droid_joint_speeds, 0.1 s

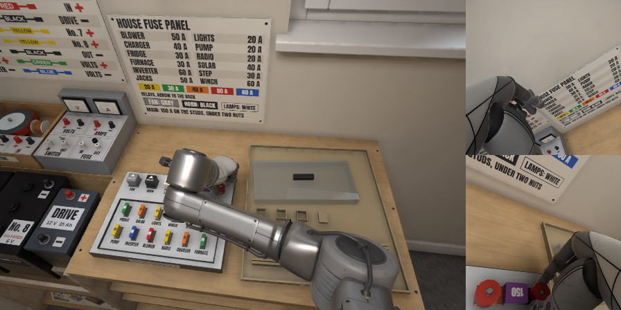R joints 49 27 -67 87 19 -90 103, 695 -121 61, 0 3 -100, 82 -58 -1, 10, tips 16 33 134, 17 70 136, 7 47 72, -11 44 63. L joints 98 41 -49 93 70 -105 66, 688 70 619, 0 0 -100, -100 0 0, 104, tips 9 10 133, 25 -112 135, 7 -113 135, -11 -113 131. Torso joints 834. Base. Camera 257 -187 711, 65 4 -76, 2 -100 -3

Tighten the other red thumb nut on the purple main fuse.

[0.01, -0.01, 0.00, -0.01, 0.01, -0.05, -0.01, 0.91, 0.000, -0.025, 0.004, 0.000, 0.021, 0.005, 0.000, 0.000, 0.000, 0.000, 0.000, 0.000, 0.00, 0.01, 0.00, 0.01, 0.00, 0.00, 0.00, 0.00, 0.000, 0.000, 0.000, 0.000, 0.000, 0.000, 0.000, 0.000, 0.000, 0.000, 0.000, 0.000, -0.001, 0.000, 0.000, 0.00]
